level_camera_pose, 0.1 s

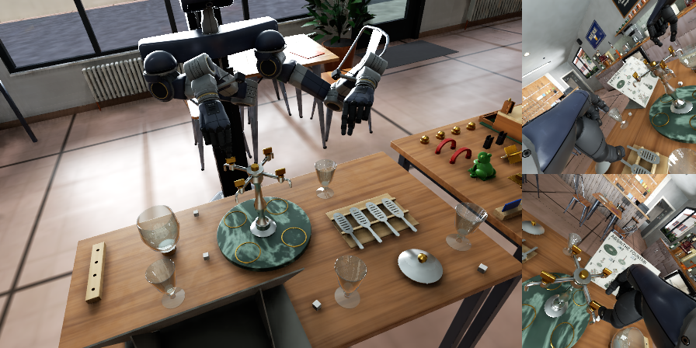R -141 465 728, 5 99 -15, 28 -16 -95, 13, tips 15 27 124, 15 67 126, 6 43 74, -10 40 64, -21 39 59. L 205 483 807, -23 86 -45, 40 50 77, 48, tips 15 -4 124, 15 -89 125, 6 -43 74, -10 -40 66, -21 -39 59. Base. Camera 765, -6 61 79, 99 10 0
R465616432505599485528484405013t500500500i500500500m500500500r500500500l500500500 L551621452477586455540550577048t500500500i500500500m500500500r500500500l500500500 B500500500

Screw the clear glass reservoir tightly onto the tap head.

R461613431505599487534486407013r500500501 L551621452477586455540550577047
